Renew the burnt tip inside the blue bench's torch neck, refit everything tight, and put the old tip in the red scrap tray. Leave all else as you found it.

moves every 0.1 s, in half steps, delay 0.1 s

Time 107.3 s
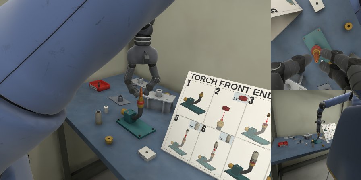C524 R507579429500600499402500481016t500480676i515518678m485518678e537453330

R492498498502398501500e481478497
R493498496502400501500e480480496
R493496496500400500500e480480496
R494498494499402502500e480482499
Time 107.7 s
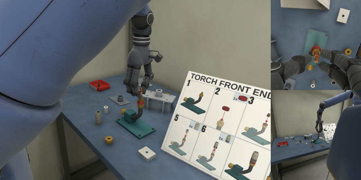C524 R506579428500600500450500413016t500480676i515518678m485518678e531446330

R494498494499402502500e479480498
R497498494500404500500e480480496
R497498494500404500500
R498496495499404502500e480480496
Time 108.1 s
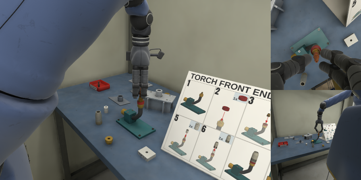C524 R505579427500600499512499401016t500480676i515518678m485518678e527443329

R500498496499404502500
R500496496502402501500e475480496
R500498496502402501500
R502498496500404500500
